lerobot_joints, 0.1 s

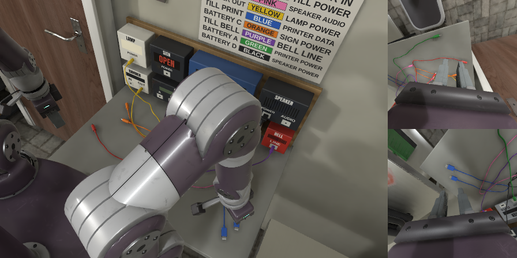R joints 21 -9 56 120 -111 2 121, 300 -289 166, 20 -11 -97, 52 85 1, 28. L joints 30 -19 54 119 15 23 -69, 272 285 212, 11 -6 -99, 42 91 0, 23. Torso joints 779. Base. Camera -50 -307 896, 57 26 -78, 48 -88 6
{"right_j1.pos": 21.4, "right_j2.pos": -8.6, "right_j3.pos": 56.4, "right_j4.pos": 119.7, "right_j5.pos": -110.9, "right_j6.pos": 1.7, "right_j7.pos": 120.9, "right_grip.pos": 30, "left_j1.pos": 30.0, "left_j2.pos": -18.9, "left_j3.pos": 54.0, "left_j4.pos": 119.1, "left_j5.pos": 15.5, "left_j6.pos": 22.6, "left_j7.pos": -69.2, "left_grip.pos": 24, "t1.pos": 779.3, "forward.pos": 0.0, "left.pos": 0.0, "turn_left.pos": 0.0}

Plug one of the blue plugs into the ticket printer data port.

{"right_j1.pos": 17.4, "right_j2.pos": -8.8, "right_j3.pos": 61.0, "right_j4.pos": 115.5, "right_j5.pos": -100.7, "right_j6.pos": 6.3, "right_j7.pos": 129.1, "right_grip.pos": 28, "left_j1.pos": 30.1, "left_j2.pos": -18.9, "left_j3.pos": 54.1, "left_j4.pos": 119.1, "left_j5.pos": 15.5, "left_j6.pos": 22.6, "left_j7.pos": -69.3, "left_grip.pos": 24, "t1.pos": 779.3, "forward.pos": -0.1, "left.pos": 0.0, "turn_left.pos": 0.0}
